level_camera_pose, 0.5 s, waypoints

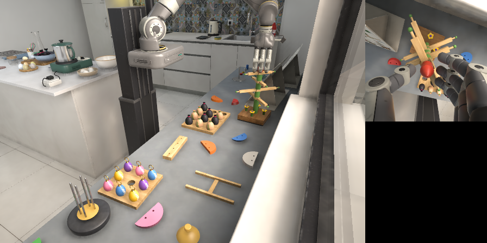R 403 343 1217, 0 100 0, -27 0 -96, 42, tips 0 -34 176, 30 32 178, 0 32 178, -30 31 178. Base. Camera 1451, -2 48 88, 100 3 0
R601586554500600500473500404042t500500500i500500500m500500500r500500500 B500500500

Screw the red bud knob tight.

R600586554500600501567501425042i500499500
